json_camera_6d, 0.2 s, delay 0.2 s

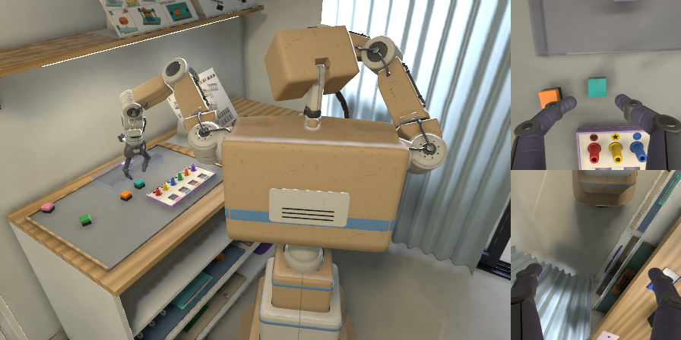R 254 -200 1275, 2 84 53, -99 -6 13, 126, tips 0 -74 146, 0 74 147. L -459 10 1376, -13 78 61, 54 -46 70, 47, tips 0 32 146, 0 -31 147. Base. Camera 1600, -2 -84 -54
{"right": {"position": [0.254, -0.200, 1.275], "rotation": [-0.140, 0.532, -0.835, -0.990, -0.058, 0.129], "gripper": 0.126, "thumb": [0.000, -0.074, 0.146], "index": [0.000, 0.074, 0.147]}, "left": {"position": [-0.459, 0.010, 1.376], "rotation": [-0.832, -0.418, 0.366, 0.541, -0.460, 0.704], "gripper": 0.047, "thumb": [0.000, 0.032, 0.146], "index": [0.000, -0.031, 0.147]}, "base": [0.000, 0.000, 0.000]}

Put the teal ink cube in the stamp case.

{"right": {"position": [0.253, -0.200, 1.276], "rotation": [-0.140, 0.532, -0.835, -0.990, -0.058, 0.129], "gripper": 0.126, "thumb": [0.000, -0.074, 0.146], "index": [0.000, 0.074, 0.147]}, "left": {"position": [-0.464, 0.043, 1.404], "rotation": [-0.832, -0.418, 0.365, 0.541, -0.461, 0.704], "gripper": 0.046, "thumb": [0.000, 0.031, 0.146], "index": [0.000, -0.032, 0.147]}, "base": [0.000, 0.000, 0.000]}
